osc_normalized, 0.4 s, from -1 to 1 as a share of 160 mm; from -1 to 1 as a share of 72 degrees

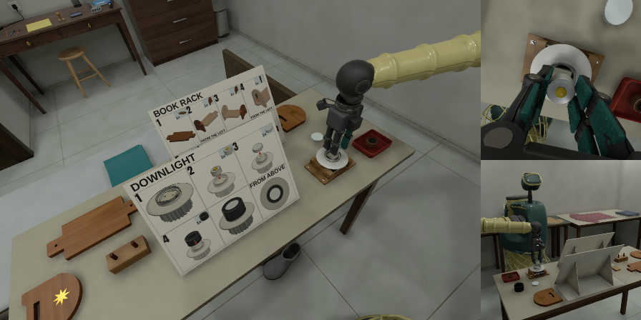R 558 -403 111, 0 0 -100, -38 -92 0, 32. Camera 449 174 680, 45 -48 -75, -81 -58 -11

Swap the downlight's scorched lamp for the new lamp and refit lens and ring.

[0.000, 0.005, -0.100, 0.000, 0.000, 0.000, 0.56]
